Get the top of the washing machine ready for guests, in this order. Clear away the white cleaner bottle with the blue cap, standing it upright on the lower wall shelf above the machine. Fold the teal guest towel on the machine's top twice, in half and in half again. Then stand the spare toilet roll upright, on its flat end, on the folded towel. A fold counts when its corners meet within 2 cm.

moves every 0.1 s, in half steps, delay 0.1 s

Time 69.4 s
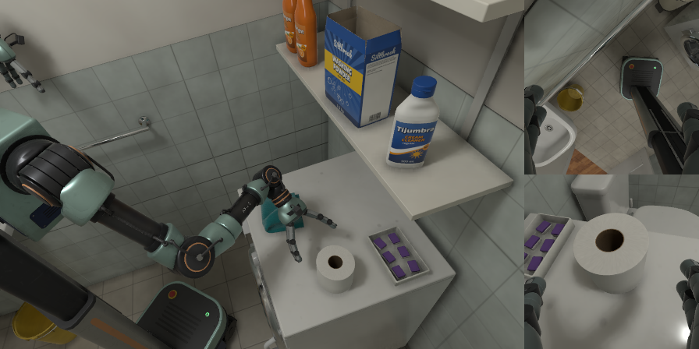C547 R507706370549568446418514444126t500425646i512574646m488574647e432657337 L293601471500600500587500451126t500575645i512426647m488426647e233530420

R488498528528526499500
R487500527528528499500
R486498529527528496500
R486500529527528496500
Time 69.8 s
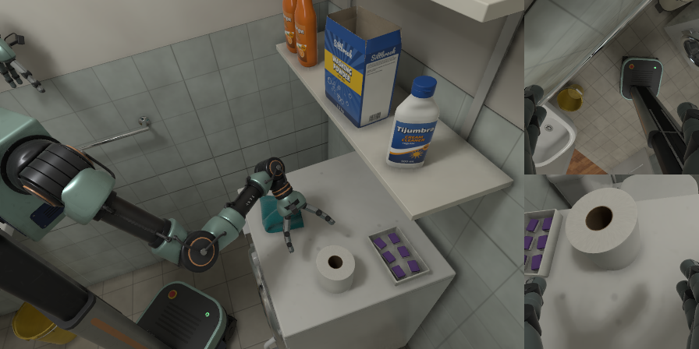C547 R505707375541577450410524463126t500425646i512574646m488574647e434656340 L293601471500600500587500451126t500575645i512426647m488426647e233530420

R485500531526530498500
R487500527526530498500
R486500529524530498500
R487498527524530498500
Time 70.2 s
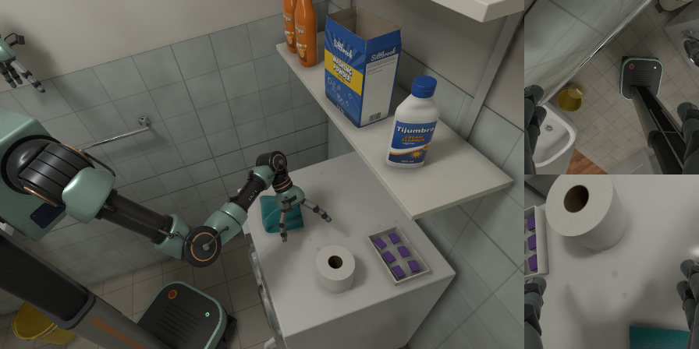C547 R502707382532585458405531492126t500425646i512574646m488574647e436655343 L293601471500600500587500451126t500575645i512426647m488426647e233530420

R486500529524530498500
R488500530524530498500
R488500530522532499500
R486500529522532499500
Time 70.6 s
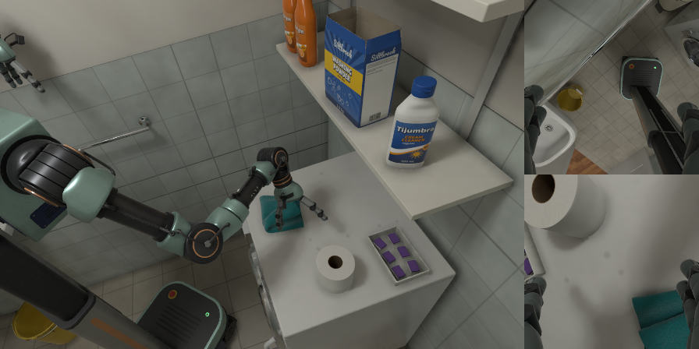C547 R499708389524591467407532518126t500425646i512574646m488574647e437655345 L293601471500600500587500451126t500575645i512426647m488426647e233530420

R486502529522532499500
R488502530522534499500
R488502530519534500500
R488504530519534500500
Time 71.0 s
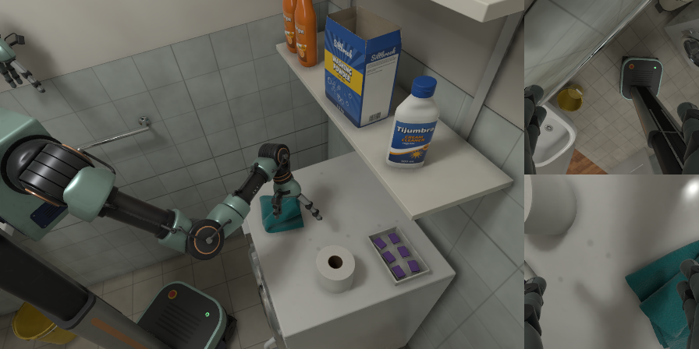C547 R496709396518595475415528545126t500425646i512574646m488574647e437654347 L293601471500600500587500451126t500575645i512426647m488426647e233530420

R488504530517534500500
R488506530517534500500
R488506530518534502500
R488508530518536504500
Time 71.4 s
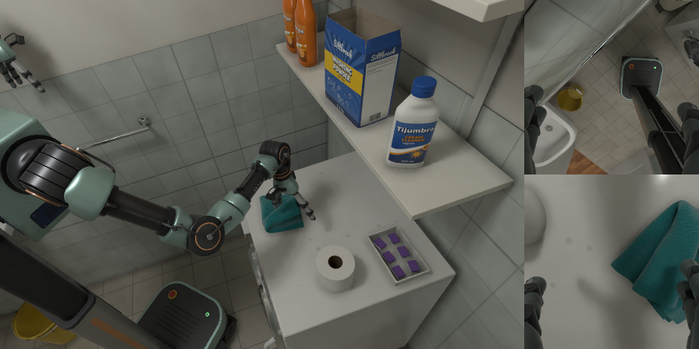C547 R494710403512598484429520567126t500425646i512574646m488574647e437655350 L293601471500600500587500451126t500575645i512426647m488426647e233530420

R490508528516536503500
R490508530516536503500
R488508528513536505500
R488512528513534505500
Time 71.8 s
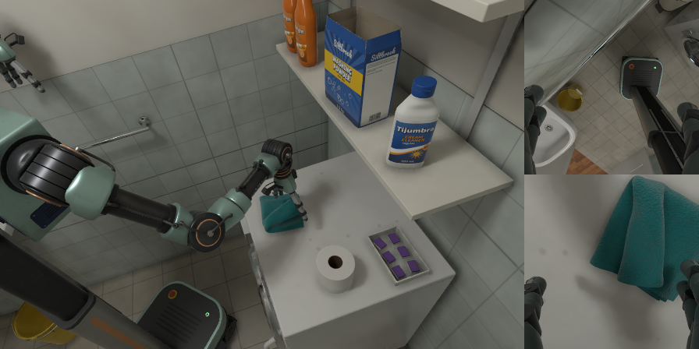C547 R492712409507599491446511584126t500425646i512574646m488574647e437654352 L293601471500600500587500451126t500575645i512426647m488426647e233530420

R488516528513534505500
R490522524513530506500
R491526520509526505500
R494520513506516502500
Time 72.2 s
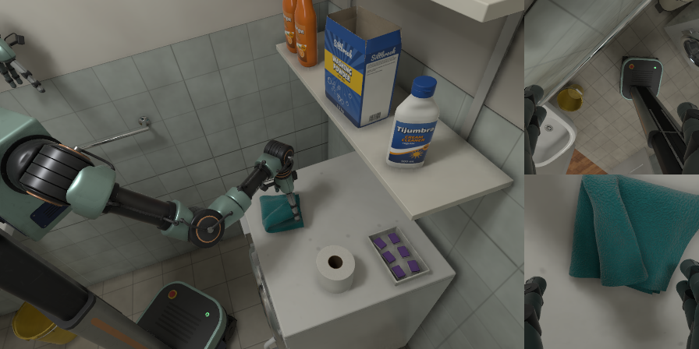C547 R490717414501600499467502594126t500425646i512574646m488574647e437655355 L293601471500600500587500451126t500575645i512426647m488426647e233530420

R496510505504508501500
hold
hold
hold
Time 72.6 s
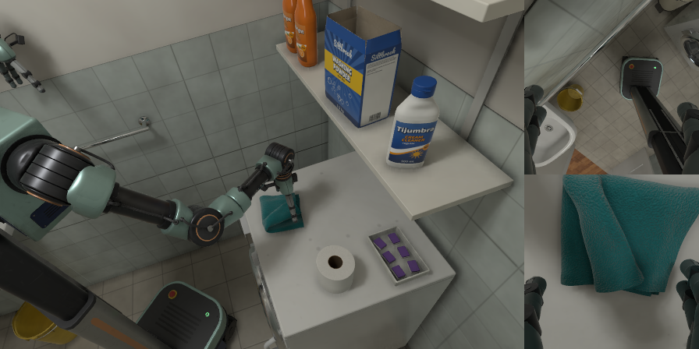C547 R489719416500600500473500596126t500425646i512574646m488574647e436655356 L293601471500600500587500451126t500575645i512426647m488426647e233530420

R501508498504492501500t500508500i500491501m500492500
R503522497509486503500t500512500i500487501m500488500
R504532495513482505500t500510499i500489500
R504536493515480505500t500501500i500499500m500499500
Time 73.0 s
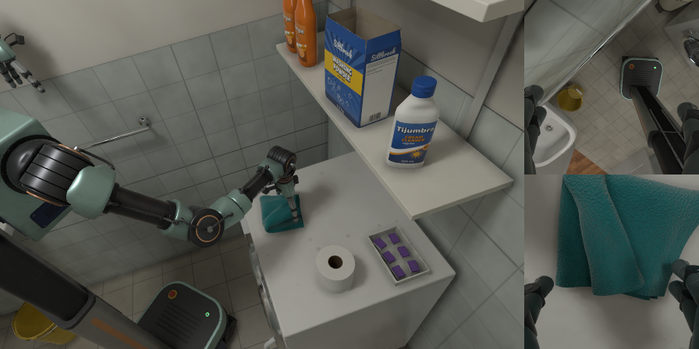C547 R490723416498600506465494593110t500436646i512562647m488563647e437655355 L293601471500600500587500451126t500575645i512426647m488426647e233530420

R504530495511484504500t500510502i500493501m500493501
R502524494508488503500t500500499i500499499m500499499
R499518497506494502500t500501499i500499499m500499499
R498514499t500505500i500496500m500495500
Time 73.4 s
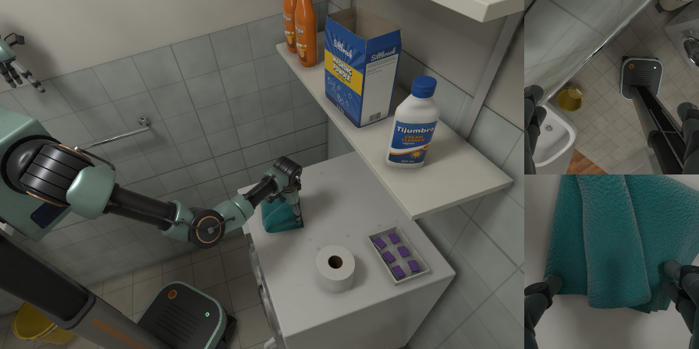C547 R491728415495599511457487589103t500439647i512559647m488560647e437655355 L293601471500600500587500451126t500575645i512426647m488426647e233530420

R498510499500500500500t500499500i500502500m500501500
R500506500
Rt500496499
R499500497t500497499
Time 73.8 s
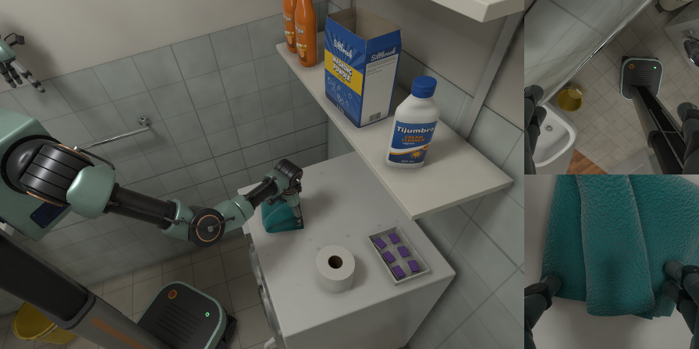C547 R491731415494599512457487589105t500439646i512561647m488560647e437655356 L293601471500600500587500451126t500575645i512426647m488426647e233530420

hold
Rt500498499
hold
Rt500505500i500497500m500497500
R499500496t500513501i500489500m500489500
R500500494502500501500m500489500
R501500492t500509500i500489500m500489500
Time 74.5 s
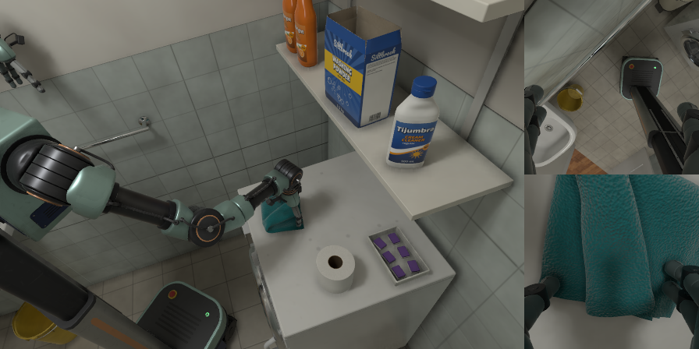C547 R491731415495599512457487589094t500444646i512555647m488555647e437655355 L293601471500600500587500451126t500575645i512426647m488426647e233530420

R503500492502500501500t500505500i500489500m500489500
R503500492t500504500i500489500m500489500
R503498492503500503500t500505500i500489500m500488500
R501500490t500507500i500496500m500495500
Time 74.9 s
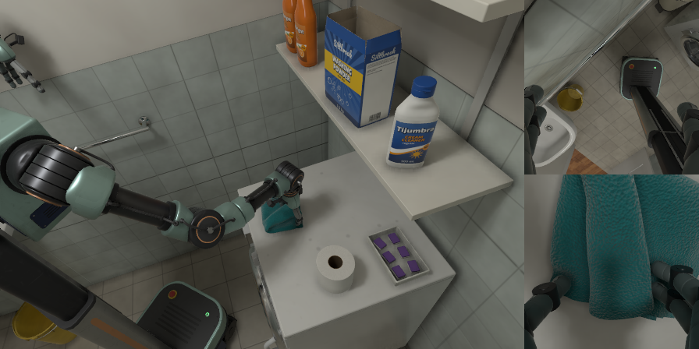C547 R491731414494599512457486589076t500451646i512544647m488544647e437655354 L293601471500600500587500451126t500575645i512426647m488426647e233530420

R503500491t500508500i500495500m500495500
R501500492502500501500t500508500i500496500
R500498494504500501500t500503499i500494499m500494499
R501498492t500514498i500485498m500485498
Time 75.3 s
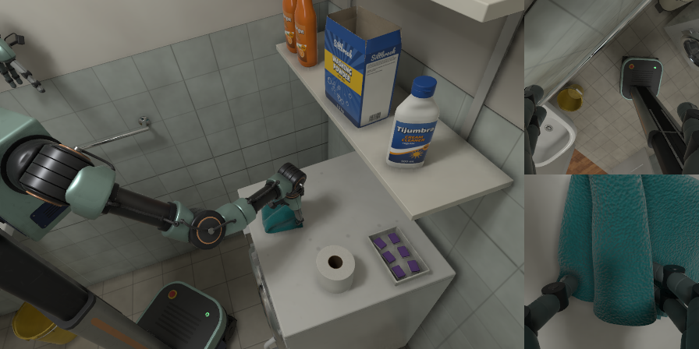C547 R492731412493599514457485589062t500459646i512538647m488537647e438654353 L293601471500600500587500451126t500575645i512426647m488426647e233530420

R503500492502500501500t500524494i500478495m500477495
R503500492504500501500t500520496i500482496m500482496
R503498492t500510498i500489498m500489498
R503498491504500501500t500501501i500495501m500495501
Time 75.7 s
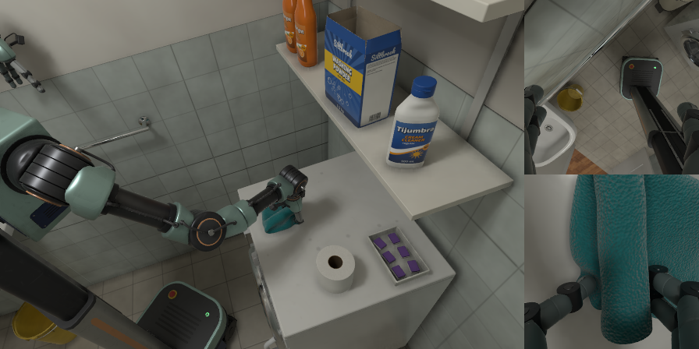C547 R492731411492598516457482589022t500479642i512519643m488518643e438654352 L293601471500600500587500451126t500575645i512426647m488426647e233530420

R503498492t500497502i500498502m500498502
R503498492504500501500t500496502i500500502m500500502
R501498492t500497502
R500498494502500501500m500500501
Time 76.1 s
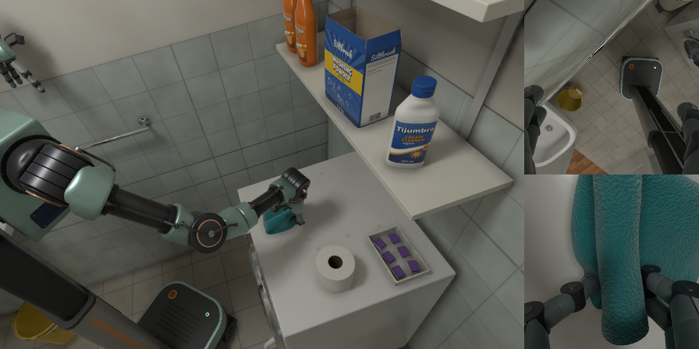C547 R493731410491598518457480588020t500478643i512516645m488515645e439653350 L293601471500600500587500451126t500575645i512426647m488426647e233530420

Rt500498501
hold
Ri500500501
Rt500498501i500501501m500501501
R501500496498500499500t500491502i500510502m500511502
R502500494t500477502i500527502m500529502
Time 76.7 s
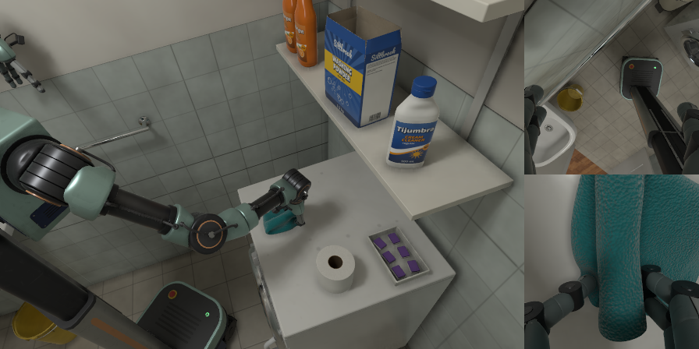C547 R493731409491598519457479588025t500475645i512517646m488516646e439653350 L293601471500600500587500451126t500575645i512426647m488426647e233530420

Rt500468500i500537500m500539500
R497500497502502501500t500471499i500534498m500535498
Rt500475498i500520498m500520498
R498506495502500501500t500481497i500508499
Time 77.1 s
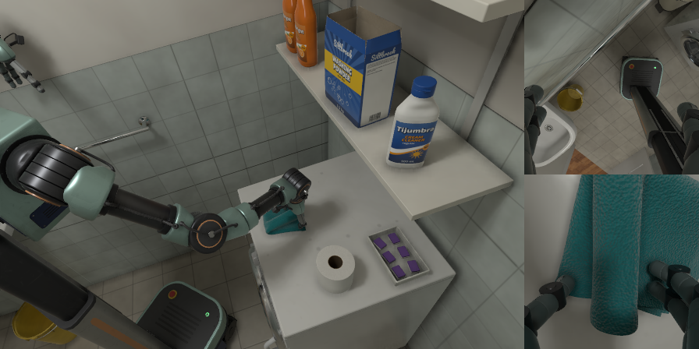C547 R493730409491598519458479588090t500447646i512554647m488554647e439653349 L292601471500600500587500451126t500575645i512426647m488426647e233530420

R497506497t500486497m500502500
hold
R496506499
R496504499t500498499
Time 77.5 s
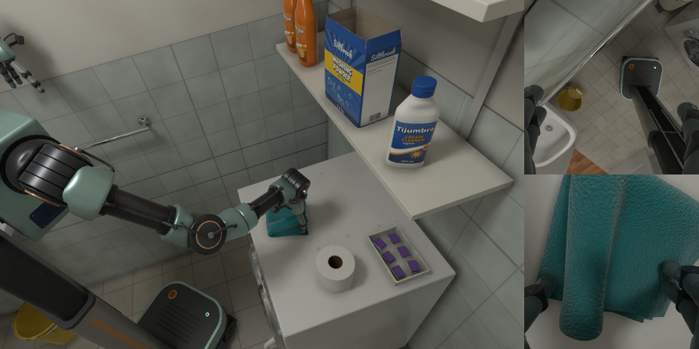C547 R493730409492598518457480588107t500434644i512558647m488558647e439653349 L292601471500600500587500451126t500575645i512426647m488426647e233530420

R496504499500500500500t500499500
Rt500502501
R496502499t500503502
R496502499499500502500t500505502
